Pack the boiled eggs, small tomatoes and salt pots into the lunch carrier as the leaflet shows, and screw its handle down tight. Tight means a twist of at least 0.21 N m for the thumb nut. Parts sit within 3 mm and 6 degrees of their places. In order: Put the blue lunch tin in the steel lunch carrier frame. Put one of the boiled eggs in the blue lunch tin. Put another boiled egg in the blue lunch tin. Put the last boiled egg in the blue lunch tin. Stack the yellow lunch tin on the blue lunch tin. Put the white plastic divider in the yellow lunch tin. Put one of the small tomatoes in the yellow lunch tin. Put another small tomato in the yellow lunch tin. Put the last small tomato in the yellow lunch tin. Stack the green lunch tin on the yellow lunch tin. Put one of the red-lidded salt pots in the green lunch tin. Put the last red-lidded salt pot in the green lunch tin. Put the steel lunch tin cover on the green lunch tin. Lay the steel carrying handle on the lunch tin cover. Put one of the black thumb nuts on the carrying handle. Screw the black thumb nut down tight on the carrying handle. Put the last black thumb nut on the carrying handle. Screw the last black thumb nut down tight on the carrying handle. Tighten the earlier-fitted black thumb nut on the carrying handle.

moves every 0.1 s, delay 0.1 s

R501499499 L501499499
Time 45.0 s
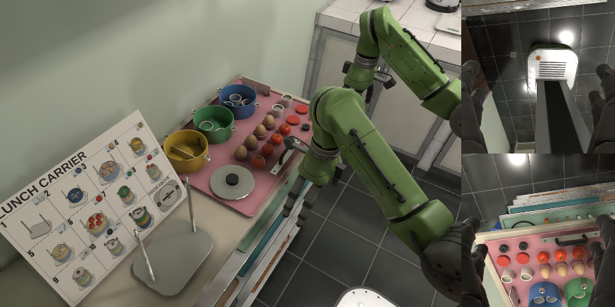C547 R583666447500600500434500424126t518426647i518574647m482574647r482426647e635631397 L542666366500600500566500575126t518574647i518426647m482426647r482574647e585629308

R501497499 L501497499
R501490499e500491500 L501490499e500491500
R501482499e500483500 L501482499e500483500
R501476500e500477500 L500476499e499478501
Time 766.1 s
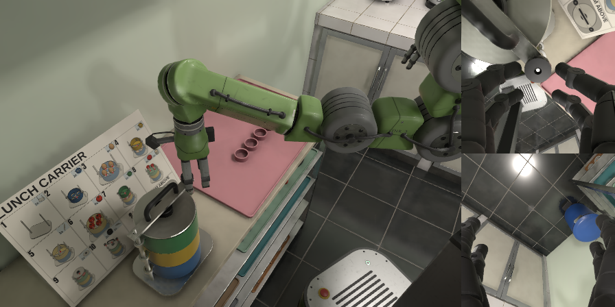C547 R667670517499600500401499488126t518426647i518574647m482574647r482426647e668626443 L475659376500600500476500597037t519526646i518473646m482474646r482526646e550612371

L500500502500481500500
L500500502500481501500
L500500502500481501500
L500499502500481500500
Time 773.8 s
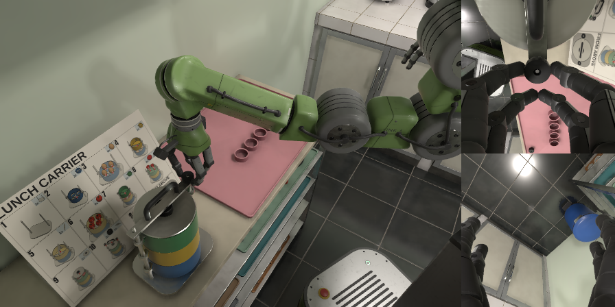C547 R667670517499600500401499488126t518426647i518574647m482574647r482426647e668626443 L474659379500600500422500563027t520520647i518478647m482493647r482508647e548613372

Lt500508500i500492500m500487500r500513500
Lt499507500i500490500m500482500r500517500
Lt499503500i500493500r500515500
Lt499499500i500499500m500491500
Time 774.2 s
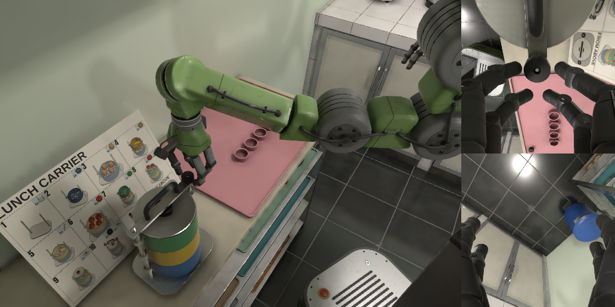C547 R667670517499600500401499488126t518426647i518574647m482574647r482426647e669626443 L474659379500600500422500563040t519527647i518472647m482483646r482517646e548614372

Li500503500
Li500504500
Li500504500
hold
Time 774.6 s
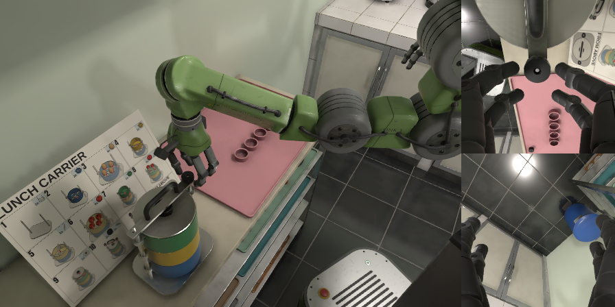C547 R667670517499600500401499488126t518426647i518574647m482574647r482426647e668626443 L474659379500600500422500563039t518526647i518471647m482475646r482526646e548614372

hold
L498499496500495500500t500497500i500504500m500502500r500497500
L496499493500490500500t500496499i500505499m500505499r500495499
L495499492500488500500t500498500i500502500m500501500r500499500
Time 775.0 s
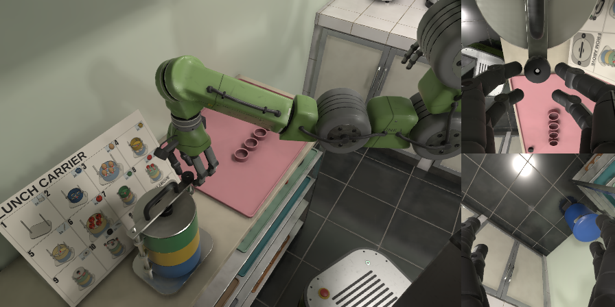C547 R667670517499600500401499488126t518426647i518574647m482574647r482426647e668626443 L473659379500600500421500561036t518526647i518474647m482475646r482525646e548614372

L496499492500488500500t500497499i500503499m500503499r500497499
L497499493500491500500t500495499i500506499m500505499r500495499
L499499495500494501500t500500501i500500501m500500501r500500501
Lt500502501i500498501
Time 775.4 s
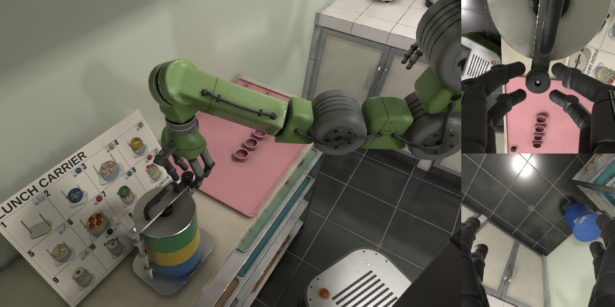C547 R667670517499600500401499488126t518426647i518574647m482574647r482426647e668626443 L471659376501600500412500548027t518521646i518479646m482479645r482521646e546614371

L501500499500499500500i500497501m500497501r500503501
Lt500501500
hold
Lt500496500i500503500m500503500r500497500
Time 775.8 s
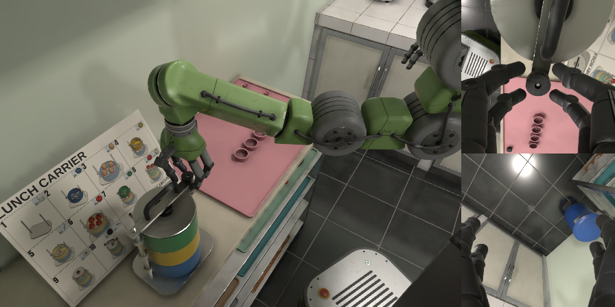C547 R667670517499600500401499488126t518426647i518574647m482574647r482426647e668626443 L471659375500600500411500545030t518523647i518477647m482477647r482523647e546614371

Lt500494500i500505500m500505500r500495500
Li500505500
Lt500494500i500505500m500505500r500495500
Lt500494500i500505500m500505500r500495500
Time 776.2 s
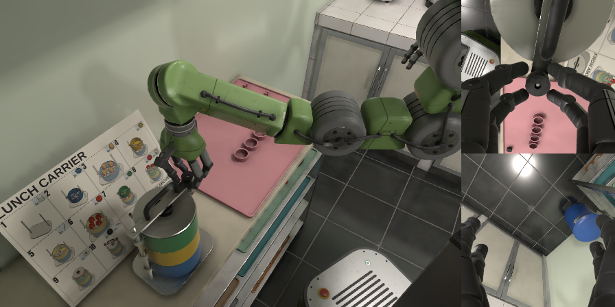C547 R667670517499600500401499488126t518426647i518574647m482574647r482426647e668626443 L471659375500600500411500545020t518517647i518482647m482481647r482519647e546614371

Lt500494500i500505500m500505500r500495500
Lt500494500i500505500m500505500r500495500
Lt500494500i500505500m500505500r500495500
Lt500494500i500505500m500505500r500495500
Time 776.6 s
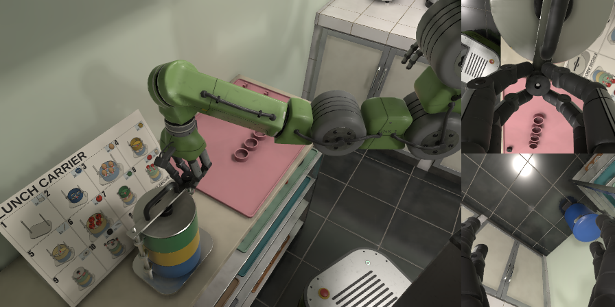C547 R667670517499600500401499488126t518426647i518574647m482574647r482426647e668626443 L471659375500600500411500545007t518510647i518487647m482487647r482513647e546614371

Lt500500499i500505500m500505500r500495500
Li500506500m500501500r500495500
Lt500496499i500502499m500503499r500498499
Lt500486495i500514493m500515493r500486493
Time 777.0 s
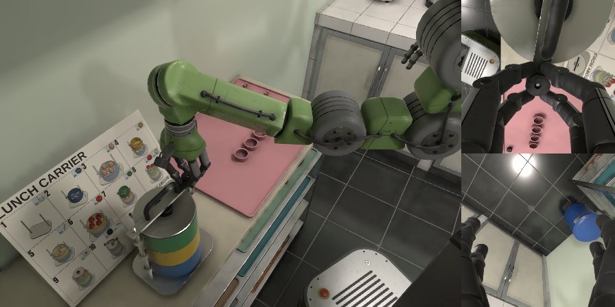C547 R667670517499600500401499488126t518426647i518574647m482574647r482426647e668626443 L471659375500600500411500545003t518510647i518491648m482489647r482510647e546614371

Lt500477490i500525485m500527485r500474485
Lt500478487i500529482m500530482r500471482
Lt499483490i500525486m500525486r500476486
Lm500522487
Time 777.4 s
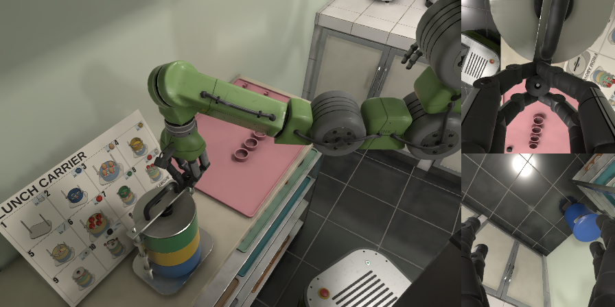C547 R667670517499600500401499488126t518426647i518574647m482574647r482426647e668626443 L471659376500600500411500545000t519503645i518493646m482495645r482506645e546614371

Lt499482489i500528483m500525485r500474484
Lt499480487i500531480m500528482r500471481
Lt499479487i500532479m500529481r500470480
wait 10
L501498499500504500500
L501499500500508500500
L501499500500510501500
L501498499500510501500t499479487i500533479m500529481
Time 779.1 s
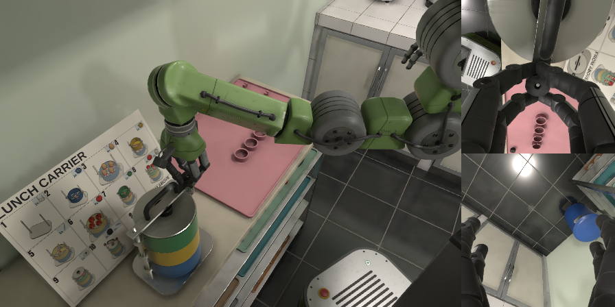C547 R667670517499600500401499488126t518426647i518574647m482574647r482426647e668626442 L471659376501600500413501549000t519503645i518493646m482495645r482506645e546614371

L501498499500510500500r500469480
L500499499500510500500
hold
L500498499501503500500
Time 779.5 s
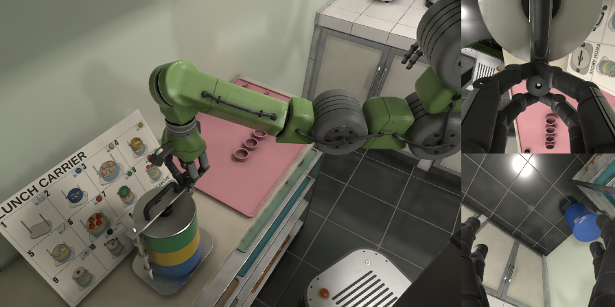C547 R667670517499600500401499488126t518426647i518574647m482574647r482426647e668626443 L471659375500600500421500561000t520502645i518492646m482496644r482506645e546614371

hold
hold
Li500533479m500527482r500470481
Lt498490493i500522487m500517489r500480488
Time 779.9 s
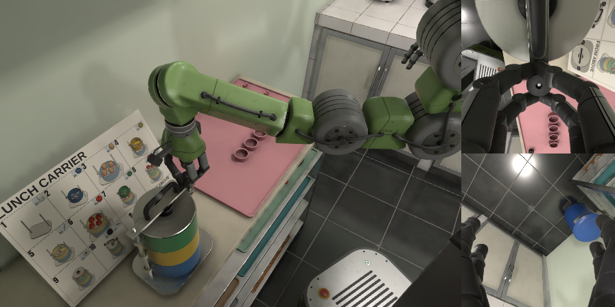C547 R667670517499600500401499488126t518426647i518574647m482574647r482426647e668626443 L471659375500600500422500563000t520502645i518492646m482496644r482506645e546613371

Lt499509500i500500497m500495499r500502498
Lt499519501i500484500m500480502r500518501
Li500482501m500478503r500519502
Lt499523503m500479503r500519502
Lt498517501m500491501r500514501
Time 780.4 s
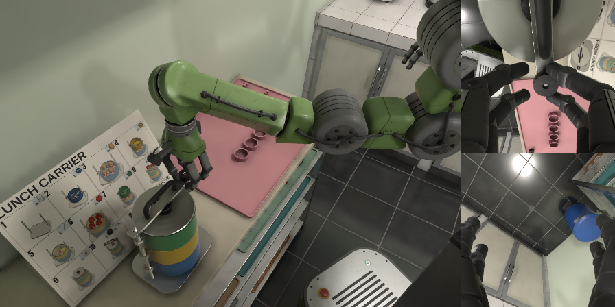C547 R667670517499600500401499488126t518426647i518574647m482574647r482426647e668626443 L471659376500600501422500563024t519519646i518479646m482479646r482521646e546613371

Lt499507500r500505500
Lt500499500r500499500
Lt500496500
Lt500497500r500497500
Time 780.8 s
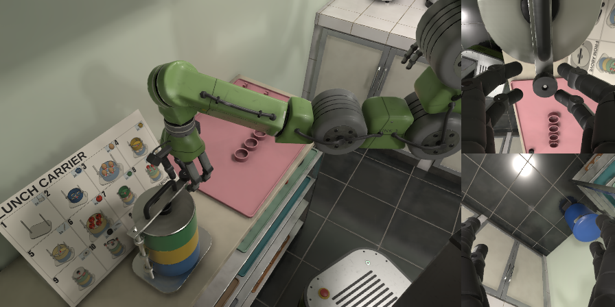C547 R667670517499600500401499488126t518426647i518574647m482574647r482426647e668626443 L471659375500600501422500563038t518528646i518474646m482473647r482528647e546613371

hold
hold
L502500502500494500500
L502499505500488500500
L503499507500485500500
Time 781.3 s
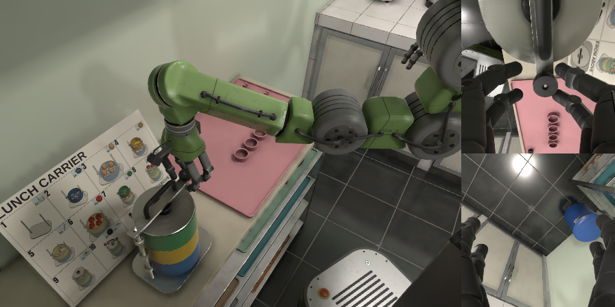C547 R667670517499600500401499488126t518426647i518574647m482574647r482426647e668626443 L471659376500600501420500560036t518526646i518474646m482473647r482526647e546613371

L503499508500484500500
L504499507500485500500
L503499506500487500500
L502499504500490500500
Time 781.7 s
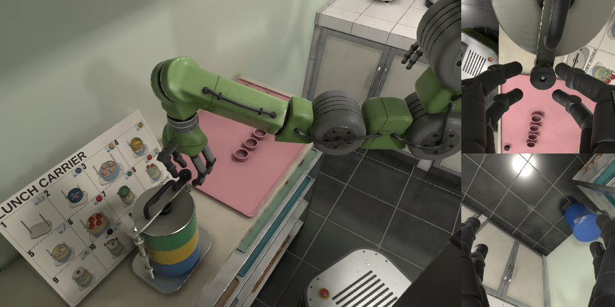C547 R667670517499600500401499488126t518426647i518574647m482574647r482426647e668626443 L472659379500600500409500542036t518526646i518474646m482473647r482526647e546615372

L502499503500494500500
hold
hold
hold
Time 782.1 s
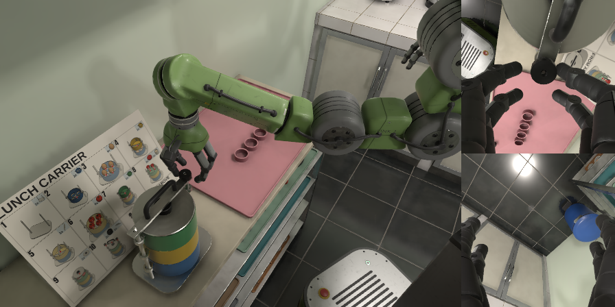C547 R667670517499600500401499488126t518426647i518574647m482574647r482426647e668626443 L472659381500600500405500533037t518527646i518474646m482473647r482526647e547615373

L498499501
L496499503t500499500
L497500503
hold
hold
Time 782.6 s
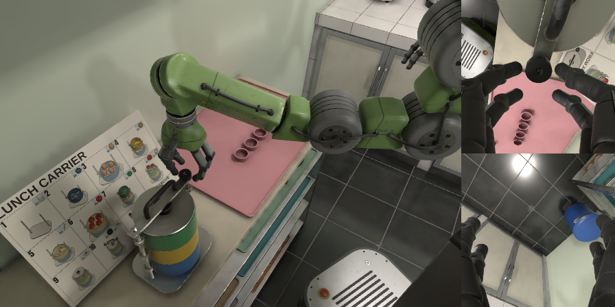C547 R667670517499600500401499488126t518426647i518574647m482574647r482426647e669626442 L471659382500600500405500533036t518526646i518474646m482473647r482526647e545615373

hold
L502498499t500498500i500502500m500503500r500497500
Lt500495500i500505500m500506500r500495500
L502499499r500495500
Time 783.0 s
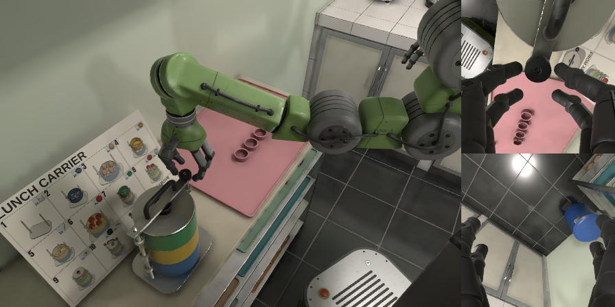C547 R667670517499600500401499488126t518426647i518574647m482574647r482426647e669626442 L471659382500600500405500533034t518525646i518475646m482475647r482525647e545615373

Lt500496500i500505500m500506500r500495500
Lt500495500i500505500m500506500r500495500
Lt500501500i500505500m500506500r500495500
Lt500501500i500499500m500506500r500495500
